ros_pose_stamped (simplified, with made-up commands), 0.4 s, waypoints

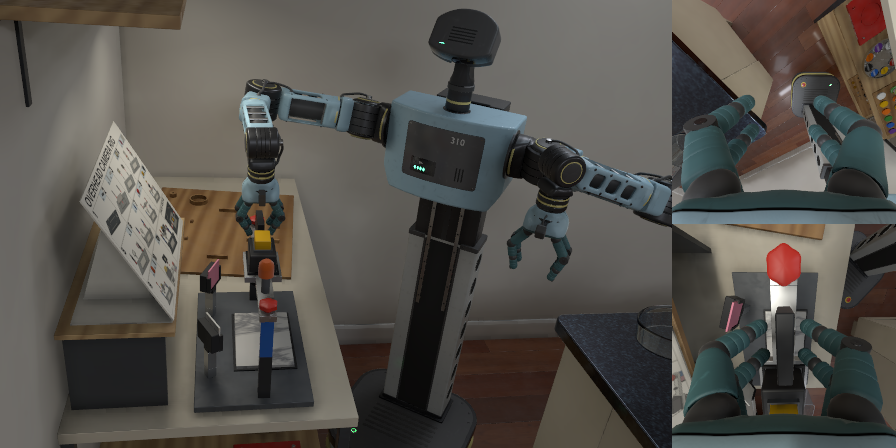R 459 -306 274, -14 -8 -99, -61 79 2, 33, tips 19 -25 131, 19 24 131, -19 24 131, -19 -24 131. L 361 300 335, 0 0 -100, 0 -100 0, 60, tips 19 38 131, 19 -38 131, -19 -37 131, -19 38 131. Base. Camera 1579 399 978, -81 -37 -46, -45 89 9
right_pose: {position: {x: 0.4585, y: -0.3063, z: 0.2744}, orientation: {x: 0.320, y: -0.944, z: 0.015, w: 0.079}}
right_gripper: {position: 0.0329}
right_thumb: {thumb_x: 0.0186, thumb_y: -0.0246, thumb_z: 0.1308}
right_index: {index_x: 0.0186, index_y: 0.0245, index_z: 0.1308}
right_middle: {middle_x: -0.0186, middle_y: 0.0243, middle_z: 0.1308}
right_ring: {ring_x: -0.0186, ring_y: -0.0244, ring_z: 0.1309}
left_pose: {position: {x: 0.3614, y: 0.3004, z: 0.3349}, orientation: {x: 1.000, y: 0.000, z: 0.000, w: 0.001}}
left_gripper: {position: 0.0602}
left_thumb: {thumb_x: 0.0186, thumb_y: 0.0384, thumb_z: 0.1308}
left_index: {index_x: 0.0186, index_y: -0.0380, index_z: 0.1310}
left_middle: {middle_x: -0.0186, middle_y: -0.0374, middle_z: 0.1312}
left_ring: {ring_x: -0.0186, ring_y: 0.0376, ring_z: 0.1310}
base: {forward: 0.0000, left: 0.0000, turn_left: 0.000}

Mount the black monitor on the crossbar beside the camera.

right_pose: {position: {x: 0.4588, y: -0.3057, z: 0.2871}, orientation: {x: 0.316, y: -0.945, z: 0.014, w: 0.081}}
right_gripper: {position: 0.0343}
right_thumb: {thumb_x: 0.0186, thumb_y: -0.0250, thumb_z: 0.1311}
right_index: {index_x: 0.0186, index_y: 0.0257, index_z: 0.1306}
right_middle: {middle_x: -0.0186, middle_y: 0.0255, middle_z: 0.1306}
right_ring: {ring_x: -0.0186, ring_y: -0.0254, ring_z: 0.1309}
left_pose: {position: {x: 0.3614, y: 0.3006, z: 0.3348}, orientation: {x: 1.000, y: 0.000, z: 0.000, w: 0.001}}
left_gripper: {position: 0.0603}
left_thumb: {thumb_x: 0.0186, thumb_y: 0.0397, thumb_z: 0.1309}
left_index: {index_x: 0.0186, index_y: -0.0373, index_z: 0.1305}
left_middle: {middle_x: -0.0186, middle_y: -0.0377, middle_z: 0.1312}
left_ring: {ring_x: -0.0186, ring_y: 0.0381, ring_z: 0.1310}
base: {forward: -0.0001, left: -0.0001, turn_left: 0.000}
